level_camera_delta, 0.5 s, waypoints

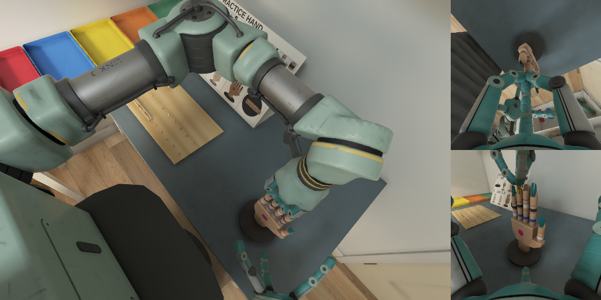R 179 527 32, 16 0 99, 85 50 -14, 142, tips 0 -109 127, 96 55 129, -96 55 129. L 176 452 126, 0 100 0, 78 0 63, 0, tips 0 9 146, 7 -3 145, -7 -3 146. Base. Camera 690, 10 88 46, 99 -11 0

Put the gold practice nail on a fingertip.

R500500500500500500500t500500500i500500500m500500500 L501504500501500500500t500491495i497506497m507507495 B500500500
